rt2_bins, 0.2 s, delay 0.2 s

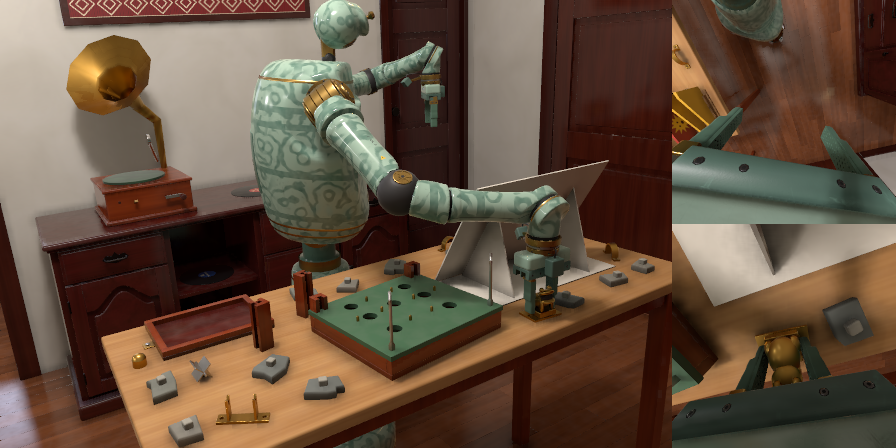R 482 -498 25, 0 0 -100, 91 41 0, 44. L 389 321 321, 0 0 -100, 0 100 0, 110. Base. Camera 85 -1594 555, -2 96 -29, 100 0 -6

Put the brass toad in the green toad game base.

0 128 127 166 128 128 128 177 128 128 128 128 128 128 0 128 128 128
